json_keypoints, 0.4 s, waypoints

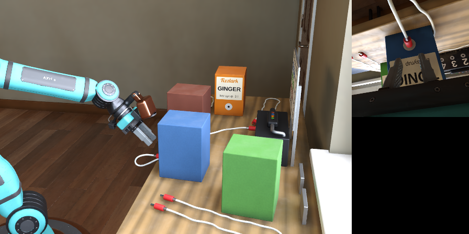R 519 43 107, 68 -22 -69, 31 95 0, 33. Base. Camera 582 -1279 717, 2 93 -37, 100 -3 -2
{"arm": {"points": [437.0, 69.9, 190.5, 510.9, 18.1, 107.2, 527.3, 68.4, 107.2]}, "base": [0.0, 0.0, 0.000]}

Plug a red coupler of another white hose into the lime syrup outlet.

{"arm": {"points": [440.7, 65.1, 216.5, 510.4, 9.1, 130.7, 530.2, 67.8, 130.8]}, "base": [0.0, -0.1, 0.000]}
